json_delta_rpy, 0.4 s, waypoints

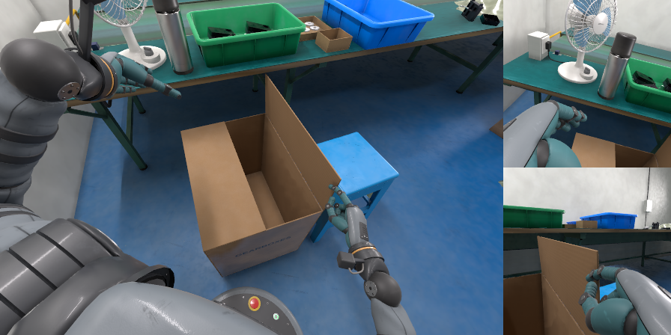R 434 -38 624, 36 67 -65, 90 -6 43, 0, tips 33 78 94, 30 112 120, 5 40 64, -10 38 59, -22 37 55. L 386 388 921, 70 -23 -68, -30 -95 1, 96, tips 15 12 123, 21 -106 124, 4 -106 125, -13 -107 122, -28 -104 102. Camera 118 35 1163, 53 27 -81, 45 -89 0

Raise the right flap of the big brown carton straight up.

{"right": {"position": {"x": -28.2, "y": 1.7, "z": -21.9}, "rotation": {"roll": -1.2, "pitch": 0.3, "yaw": 1.3}, "thumb": {"thumb_x": 0.0, "thumb_y": 0.0, "thumb_z": -0.1}, "index": {"index_x": -1.1, "index_y": -2.8, "index_z": 1.5}, "middle": {"middle_x": 0.0, "middle_y": 0.5, "middle_z": -0.1}, "ring": {"ring_x": 0.0, "ring_y": 0.1, "ring_z": 0.7}, "little": {"little_x": 0.4, "little_y": -0.7, "little_z": 0.4}}, "left": {"position": {"x": -0.5, "y": 0.4, "z": -0.2}, "rotation": {"roll": 0.0, "pitch": -0.1, "yaw": 0.0}}}
